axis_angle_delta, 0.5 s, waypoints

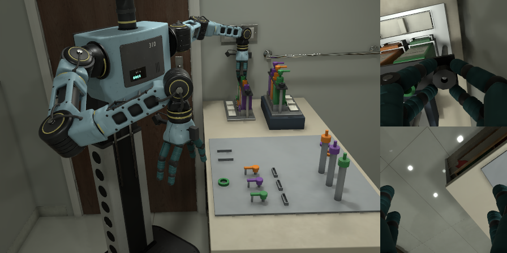R 471 -231 247, 0 0 -100, 0 100 0, 112, tips 19 -66 131, 19 66 131, -19 66 131, -19 -66 131. L 40 776 162, 0 -2 -100, -45 89 -2, 14, tips 18 15 131, 19 -15 131, -19 -15 131, -19 15 131. Base. Camera 983 -803 720, -58 69 -43, 78 63 -4

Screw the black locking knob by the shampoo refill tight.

right position: 0.0 0.0 0.0; rotation: 0.99 -0.15 0.08 0.1
left position: 0.0 0.0 0.3; rotation: 0.00 0.02 1.00 47.0; gripper: 1.4; thumb: 0.0 0.0 0.0; index: 0.0 0.0 0.0; middle: 0.0 0.0 0.0; ring: 0.0 0.0 0.0
base: 0.0 0.0 0.0
